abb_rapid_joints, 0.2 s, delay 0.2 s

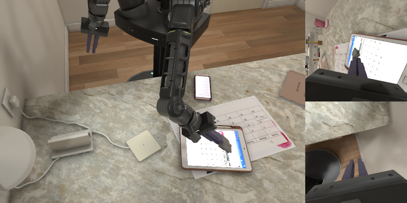R joints -19 20 5 129 -53 50 21, 425 -137 137, 18 -25 -95, 65 -70 31, 14. L joints 2 62 -31 65 -41 68 34, 522 531 63, -34 64 -69, 33 -61 -72, 3. Torso joints 532. Camera 1011 530 774, -56 -32 -76, -51 86 2
T_ROB_R: MoveAbsJ [-19.4,20.0,4.6,128.8,-53.1,49.8,21.5], vmax, fine, tool0;
T_ROB_R: g_MoveTo 14.4;
T_ROB_L: MoveAbsJ [1.9,62.1,-30.7,65.4,-41.0,68.0,34.2], vmax, fine, tool0;
T_ROB_L: g_MoveTo 2.9;
Set_torso [532.3];

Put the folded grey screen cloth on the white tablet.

T_ROB_L: MoveAbsJ [1.4,67.0,-29.6,61.2,-39.7,69.7,36.1], vmax, fine, tool0;
T_ROB_L: g_MoveTo 1.2;
